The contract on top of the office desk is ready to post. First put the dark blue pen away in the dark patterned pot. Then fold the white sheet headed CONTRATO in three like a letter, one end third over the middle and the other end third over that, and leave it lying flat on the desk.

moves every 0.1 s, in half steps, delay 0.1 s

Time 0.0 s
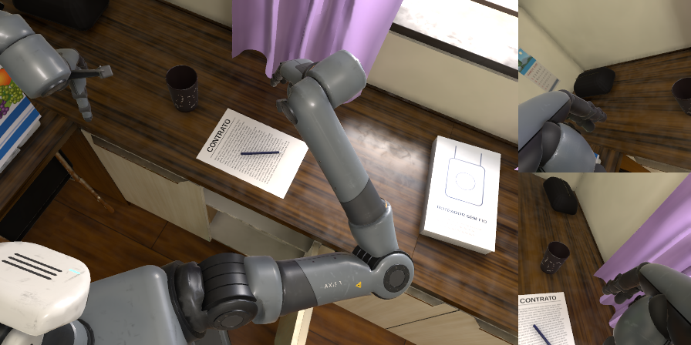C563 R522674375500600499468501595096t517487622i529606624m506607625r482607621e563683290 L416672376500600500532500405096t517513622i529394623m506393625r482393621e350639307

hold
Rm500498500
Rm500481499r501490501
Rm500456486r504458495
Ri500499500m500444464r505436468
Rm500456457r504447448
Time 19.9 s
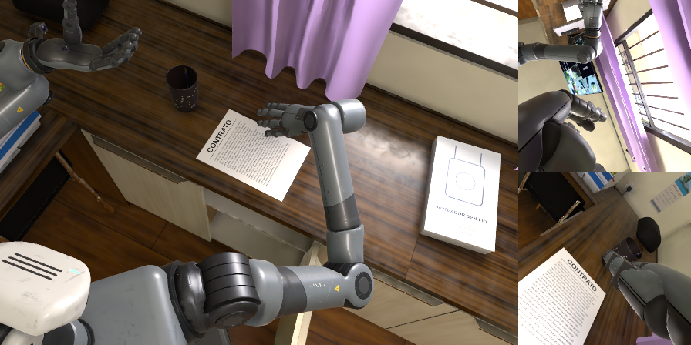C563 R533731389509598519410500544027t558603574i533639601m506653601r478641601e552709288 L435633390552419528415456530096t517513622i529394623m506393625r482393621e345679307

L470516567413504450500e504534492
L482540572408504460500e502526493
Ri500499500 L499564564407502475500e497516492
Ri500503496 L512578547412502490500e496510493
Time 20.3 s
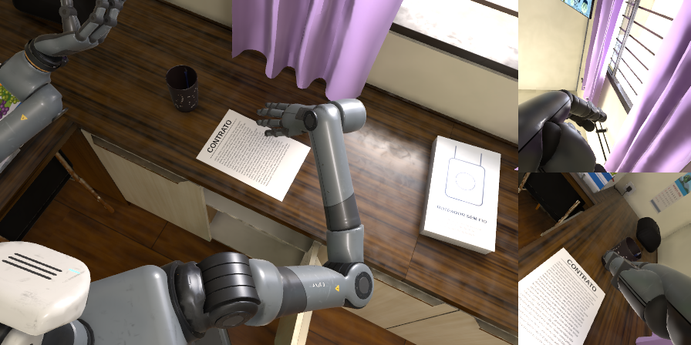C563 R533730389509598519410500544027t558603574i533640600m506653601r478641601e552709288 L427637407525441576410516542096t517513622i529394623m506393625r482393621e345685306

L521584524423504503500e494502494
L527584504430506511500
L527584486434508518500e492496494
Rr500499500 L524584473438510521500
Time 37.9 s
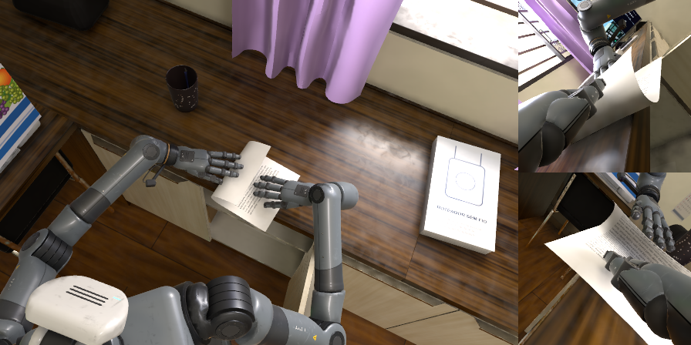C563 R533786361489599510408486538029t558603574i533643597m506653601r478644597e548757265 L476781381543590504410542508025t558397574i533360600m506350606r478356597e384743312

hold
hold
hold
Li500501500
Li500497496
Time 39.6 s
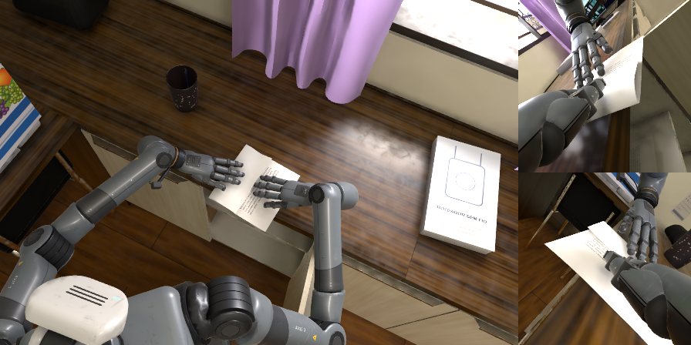C563 R533786361489599510408486538029t558603574i533643597m506653601r478644597e548757265 L475788380525597505403524508025t558397574i533360600m506351606r478356597e386741314

Li500501500
Rm500479517 Li500497496m500501500
L501504502m500497496
L501508502e496496501
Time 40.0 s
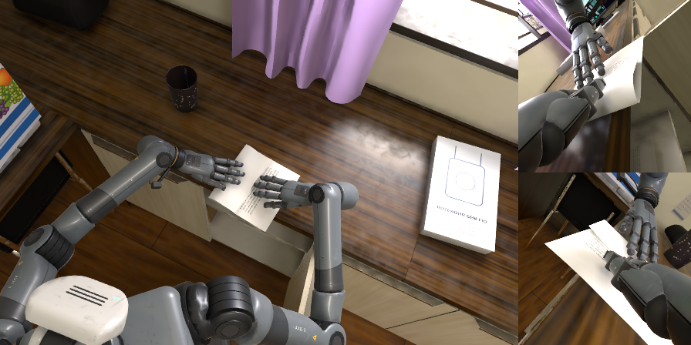C563 R533786361489599510408486538029t558603574i533643597m506653601r478644597e548757265 L475788380525597505403525508024t558397574i533361601m506352607r478356597e386741314

L502510499m500495493e495492504
Rm500479518 L503510501i500501500m500496494e494490502
R504508499 L503508501i500497496m500496494
R504496499m500478518 L501506502m500499497
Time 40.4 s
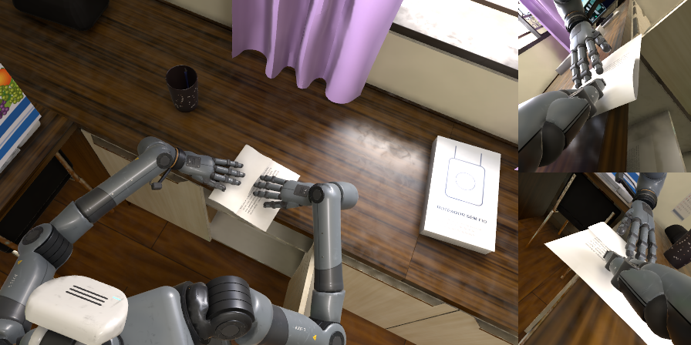C563 R532786361489599510408486538028t558603574i533643597m506653601r478644597e548757265 L475789380525597505403525508026t558397574i533360600m506349605r478356597e385739314

R506482498m500480517 Li500500499m500499497
R504474499m500483514 Li500500498m500499496
R495478504496504493500m500487510 Li500499498
R479490513496512495500 Li500498495m500497494
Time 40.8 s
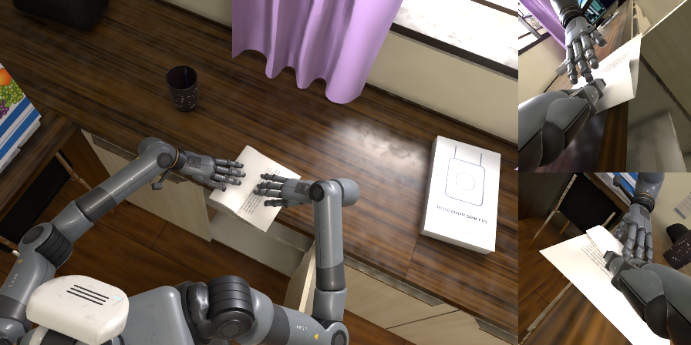C563 R533781360492599508408490538021t558603574i533643597m506637616r478644597e550755266 L475790380526597505404525508027t558397574i533358598m506348603r478356597e385739314

R474506515499512496500m500499501 Li500497495m500498498
R482522510m500503498 Li500498498m500499501
R492532503m500503498 Li500501502m500501503
R498534501m500501499
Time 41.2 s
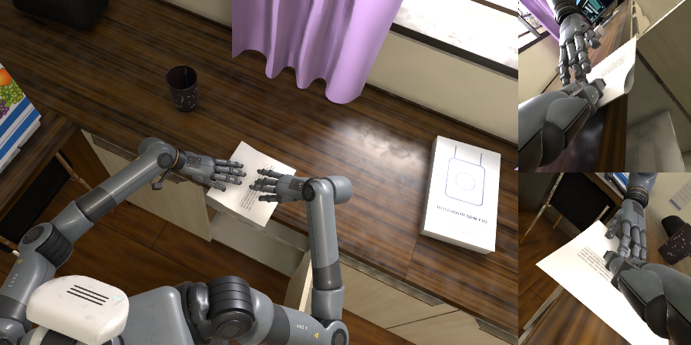C563 R529782363493599508411490544023t558603574i533643597m506641613r478644597e548756266 L475790380525597505403525508030t558397574i534356594m506346600r478356597e385739314

R500530500m500498501 Li500501502
Rm500499501 L501502502
R498516501494500494500m500499501
hold
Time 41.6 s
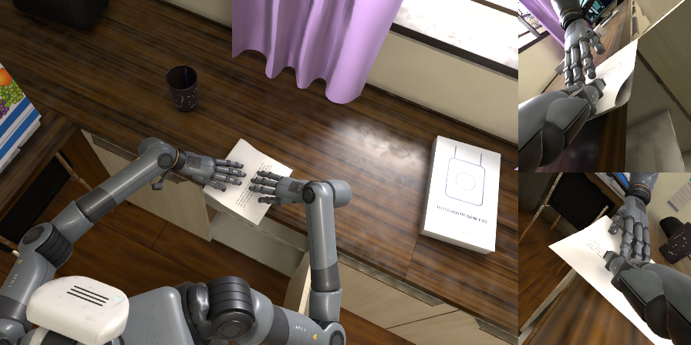C563 R529785363491599510411488544027t558603574i533643597m506650604r478644597e548757265 L475790380525597505403524508028t558397574i533357596m506347601r478356597e385739314

Rm500497503
Rm500497504
L500496500
L500486500499500498500
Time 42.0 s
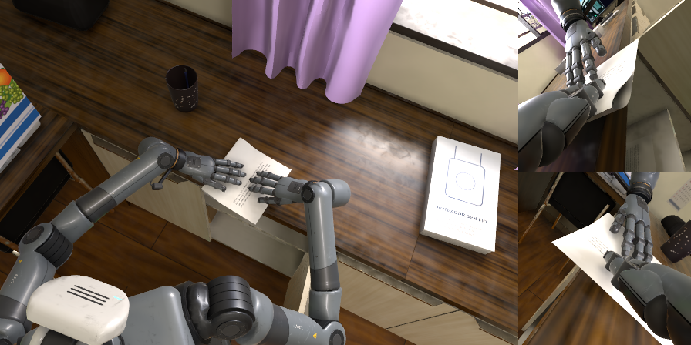C563 R529786363492599508411489544029t558603574i533643597m506654600r478644597e548757265 L475790380525597505403525508028t558397574i533357596m506347601r478356597e385739314

Rm500495507 L501480502499500492500
Rm500494507 L499478504499500485500
Ri500499500 L496474508500500483500
R498506501 L494472508500502483500
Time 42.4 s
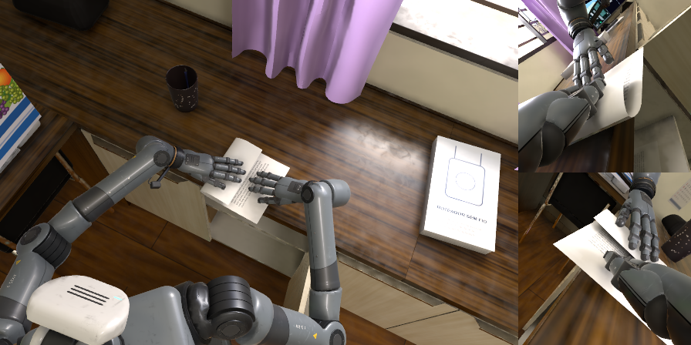C563 R529786363492599508411489544030t558603574i533643596m506655599r478644597e548757265 L475785381532595505405532508028t558397574i533357596m506347601r478356597e383740314

Rm500493508 L496478506499502485500
R500506500m500492508
hold
Rm500492509
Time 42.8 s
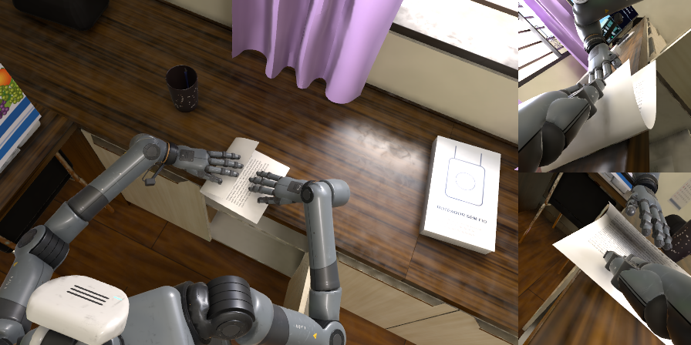C563 R529786363492599508411489544029t558603574i533642596m506655599r478644597e548757265 L475781382540592504408539508028t558397574i533357596m506347601r478356597e383741313

hold
Rm500491510 L492508507499500504500
L477520520499500511500
L462526532502498518500
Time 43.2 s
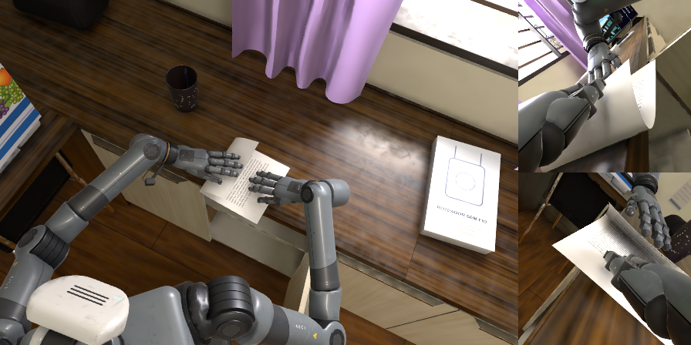C563 R529785363492599508411489544029t558603574i533642596m506654600r478644597e548757265 L473783383537593504408537508028t558397574i533357596m506347601r478356597e384740314

L455520536503498522500
Rm500491510 L455518536503498522500e512464515
Rm500490510 L462522532503498520500e517460518
L472524524501498515500e519468512
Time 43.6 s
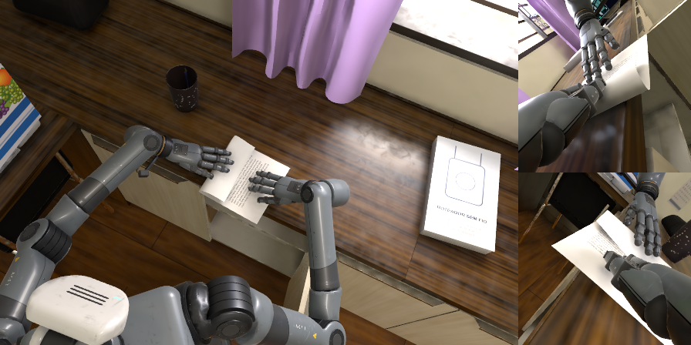C563 R529785363492599508411489544029t558603574i533642596m506654600r478644597e548757265 L465787390525597506403524508028t558397574i533357596m506347602r478356597e386735316

L484528514e515486506
L500508506501500504500e503490503
L503484501i500502502m500502502r500501501e489484506
L511476507499494504500
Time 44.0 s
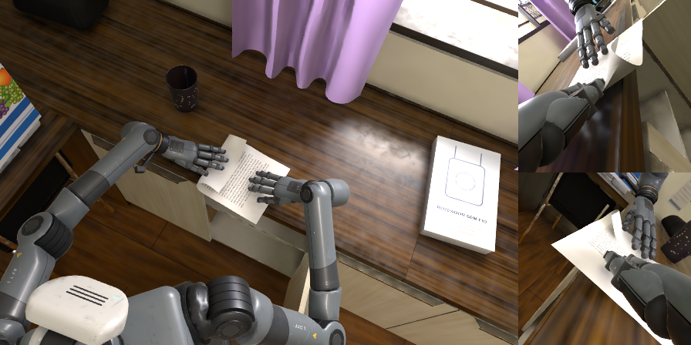C563 R528785363492599509411489544028t558603574i533642596m506653601r478644597e548757265 L460789393520598507402519508030t558397574i533356595m506346600r478355596e388730318

L524484521499482503500
L536496532500474500500e535480505
Rm500490510 L543502534500472500500e547474503
L533512527501478502500e549480500
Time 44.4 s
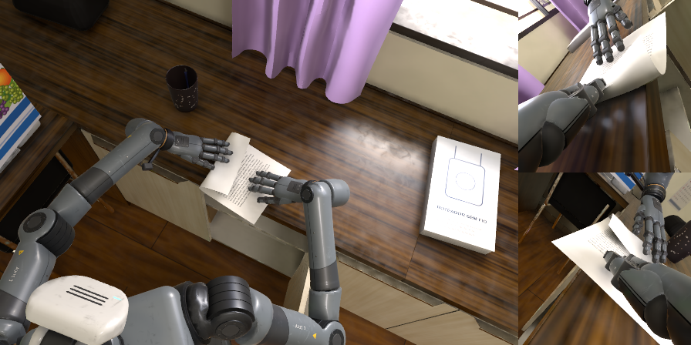C563 R529785363492599509411489544028t558603574i533642596m506653601r478644597e548757265 L466785398517598510402518494028t558397574i533358597m506347602r478356597e394724319

L515524514e539496497
L504526505e527504493
R502508499 L501520502
L501506502
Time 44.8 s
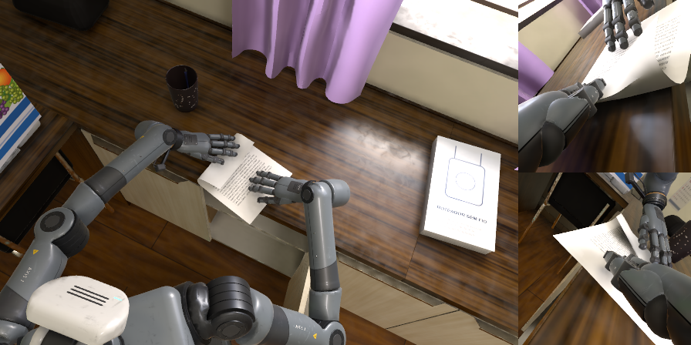C563 R529785363492599509411489544028t558603574i533642596m506653601r478644597e548757265 L469788400517598511402518487029t558397574i533357596m506346600r478356597e400724318

L501488502
L488478489499504503500
L469482466501510502500
Rm500490511 L453492450500516500500
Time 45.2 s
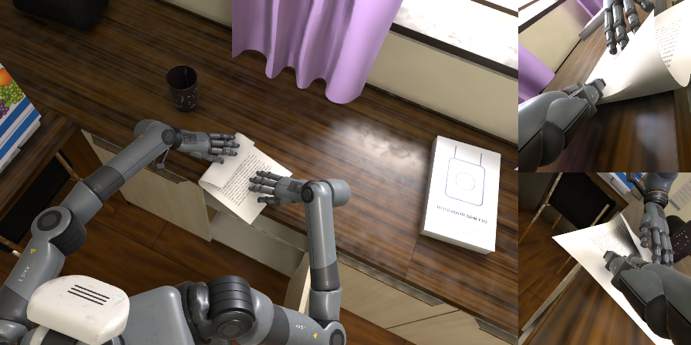C563 R529785363492599509411489544028t558603574i533642596m506653601r478644597e548757265 L468786399517598511402518490028t558397574i533358597m506347601r478356597e389724320

L448500442498522501500
Rm500490511 L452502440498522501500
L455502442500518500500
L464510455500512500500
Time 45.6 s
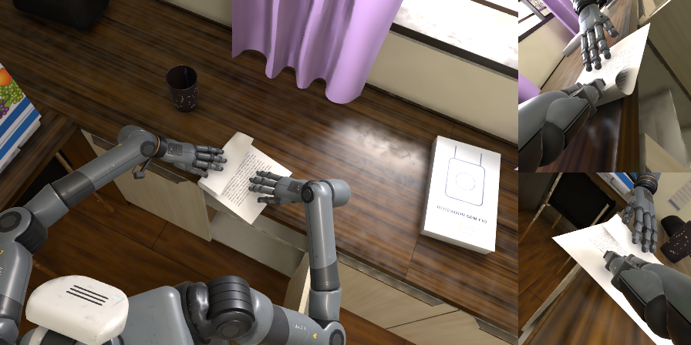C563 R529785363492599509411489544028t558603574i533642596m506653601r478644597e548757265 L457786386518598509402517504028t558397574i533358597m506347602r478356597e369726317

Rm500489510 L482522479
L497526497
L503520501
L500514500
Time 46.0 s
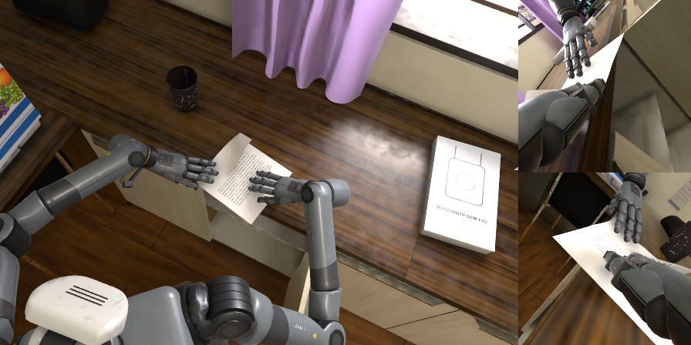C563 R529785363492599509411489544028t558603574i533642596m506653602r478644597e548757265 L453789382519598508402518507028t558397574i533357596m506347601r478356597e366728316

hold
hold
Li500502503m500502503
Lm500503503
L503500501i500503504m500503504
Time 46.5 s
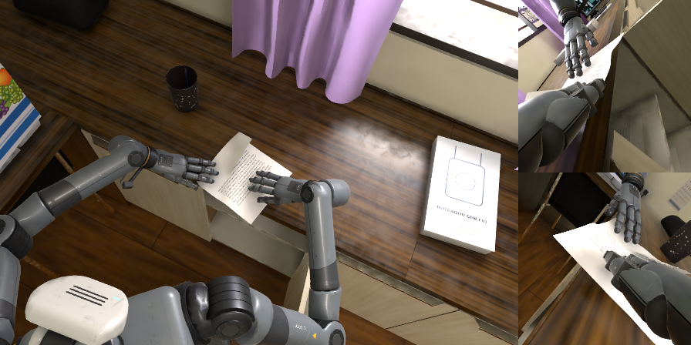C563 R528785363492599509411489544028t558603574i533642596m506653601r478644597e548757265 L453790381520598508402520507030t558397574i534355594m506345599r478355596e366729315

L503488501r500501501
L503478501500502500500i500503504m500503504
R502508499m499489511 L507472502499502492500i500501501m500501501
L512468504497502486500i500500499m500499499e500498500
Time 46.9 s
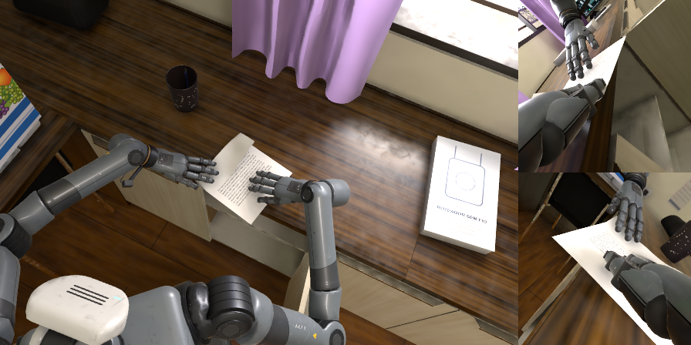C563 R529785363492599509411489544028t558603574i533642596m506653601r478644597e548757265 L454787381520598507402520508027t558397574i533358598m506348603r478356597e366728316

L516464505496502482500i500498497e505498502
L515462507497500484500i500497496m500499498
L510464511498500488500i500497496
L504472511499500492500
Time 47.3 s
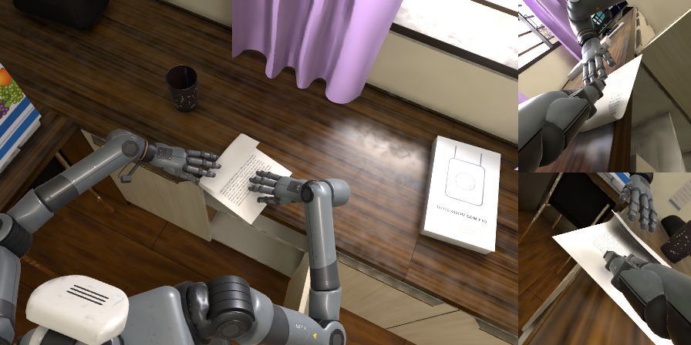C563 R529785363492599509411489544028t558603574i533642596m506653601r478644597e548757265 L457778382532594505406532508027t558397574i533360600m506348602r478356597e367728316

hold
hold
hold
hold
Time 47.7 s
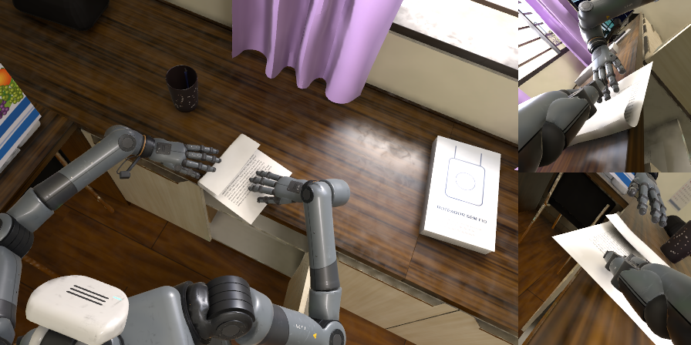C563 R528785363492599509411489544028t558603574i533642596m506653601r478644597e548757265 L458775383535594505407535508027t558397574i533360600m506347601r478356597e367728316

hold
hold
L512516530502500506500
L526532557502500512500
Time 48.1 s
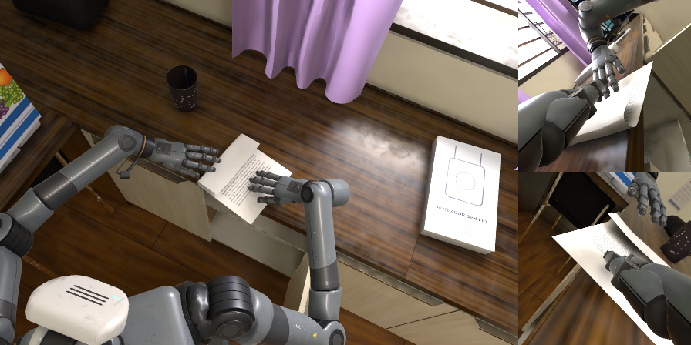C563 R528785363492599509411489544028t558603574i533642596m506653602r478644597e548757265 L458776384535594505406534508027t558397574i533360600m506347601r478356597e371728317

Rm499490510 L530536555503500514500
L520532540503498514500
Rm499490511 L504526524502498512500
L494522513
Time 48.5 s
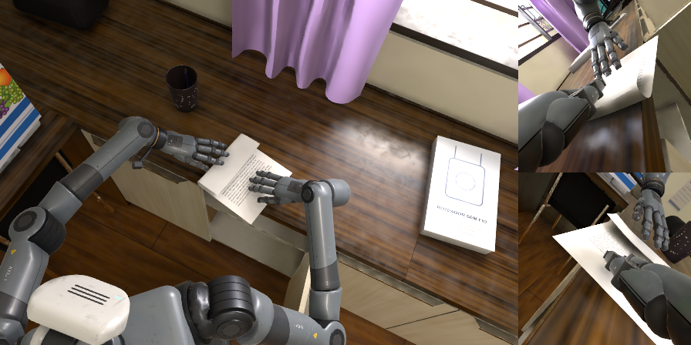C563 R529785363492599509411489544028t558603574i533642596m506653601r478644597e548757265 L462782394526596506404526508027t558397574i533360600m506347601r478356597e387725319

Rm499490511 L487522511500500506500
Rm499490510 L482520517
L485514518503498503500
L489518510502498506500e532504493
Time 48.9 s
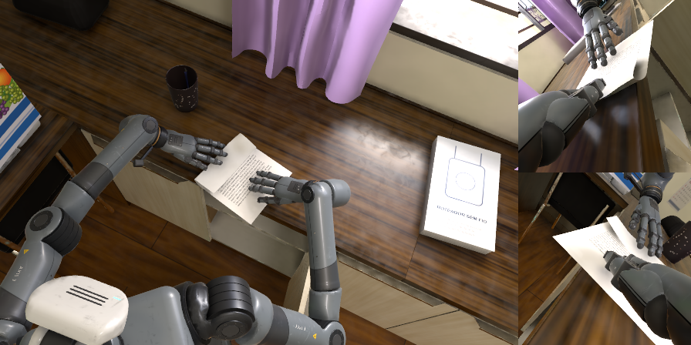C563 R529785363492599509411489544028t558603574i533642596m506653602r478644597e548757265 L459786397522597507403522508027t558397574i533360600m506347601r478356597e398724319

Rm499490510 L491522503e535510492
Rm499490510 L497522497497500503500e522512490
R502510499m499491509 L497514499499500504500i500498498e509512497
Rm499492508 Li500498497m500501502e504506499
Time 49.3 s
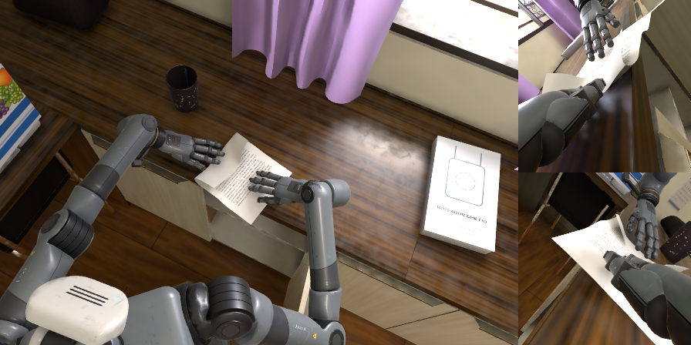C563 R529785363492599509411489544028t558603574i533642596m506653602r478644597e548757265 L458789398521597507402521507029t558397574i533357596m506346600r478356597e402725318

Rm499491509
Rm499491509
Rm499491509 L501506502i500500499m500504505
Rm499491509 L499506503500500506500i500501499
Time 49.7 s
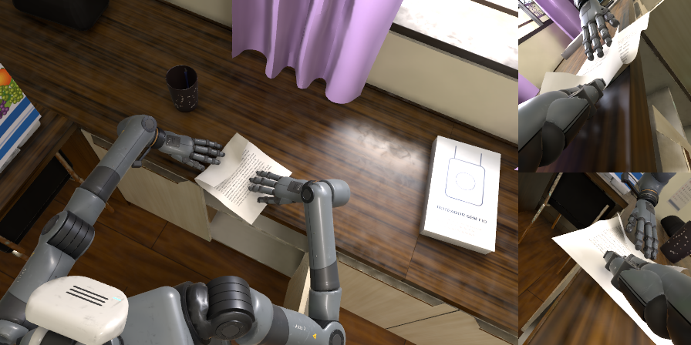C563 R529785363492599509411489544028t558603574i533642596m506653602r478644597e548757265 L457789398521597507402521507030t558397574i534355594m506345599r478356597e402726317

Rm499491509 L497498503502500518500i500501498e481510500
Rm499491509 L494494502502498529500i500500497m500505506
Rm499491509 L494498500500498532500i500500497e486494503
Rm499491509 L497502499500498530500i500502500m500507509
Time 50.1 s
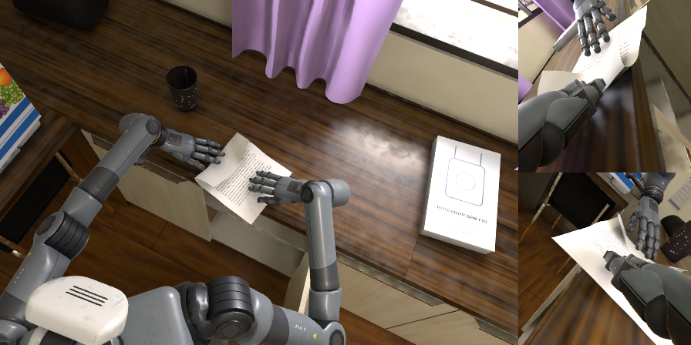C563 R528785363492599509411489544028t558603574i533642596m506653602r478644597e548757265 L456787398508599509401507507032t558397574i534355591m506342596r478356597e398727318

Lm500509511
R503508501m499491509 L500512500500500513500i500503503m500511513
R503496501m499491509 L498514501499500511500i500503504m500512514
R503484501m499491509 Li500503505m500513514
